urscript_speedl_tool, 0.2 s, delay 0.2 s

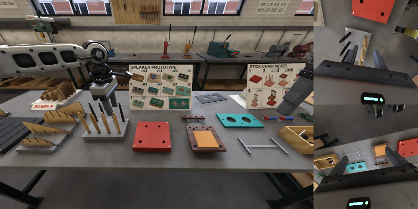R 313 124 163, 0 100 0, -100 0 0, 110. L -185 261 345, 0 100 0, -1 0 -100, 45. Base. Head 0 35. Camera 1284, 0 57 82, 100 0 0

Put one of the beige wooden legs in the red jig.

speedl(in_tool([0.000, 0.000, 0.000, 0.00, 0.00, 0.00]), a=5) # right
rq_move(0) # right
speedl(in_tool([-0.001, -0.005, 0.036, 0.00, 0.00, 0.00]), a=5) # left
rq_move(150) # left
set_base([0.000, 0.000, 0.00])
set_head([0.00, 0.00])
